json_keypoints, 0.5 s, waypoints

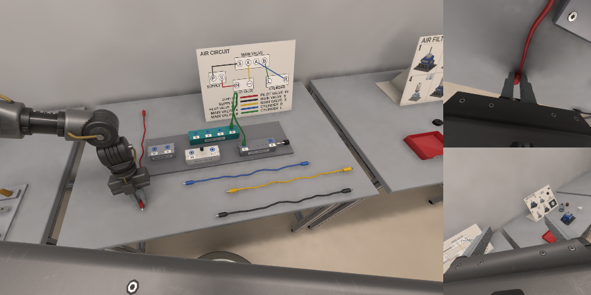R 422 -534 503, 94 -29 -21, -30 -95 -5, 110. L 332 301 18, -35 -15 -92, 39 -92 0, 13. Base. Head 5 54. Camera 123 6 658, 58 5 -81, 8 -100 0
{"right": {"points": [309.7, -499.4, 528.4, 441.7, -471.9, 506.8, 402.2, -595.6, 499.7]}, "left": {"points": [373.7, 318.8, 128.7, 338.3, 285.6, 17.7, 325.2, 316.4, 17.7]}, "base": [0.0, 0.0, 0.000], "head": [0.081, 0.949]}

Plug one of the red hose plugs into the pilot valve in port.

{"right": {"points": [309.9, -499.5, 528.3, 441.8, -472.0, 506.7, 402.4, -595.7, 499.6]}, "left": {"points": [375.7, 320.0, 180.5, 340.5, 288.7, 69.7, 333.4, 307.3, 68.5]}, "base": [-0.1, 0.0, 0.000]}
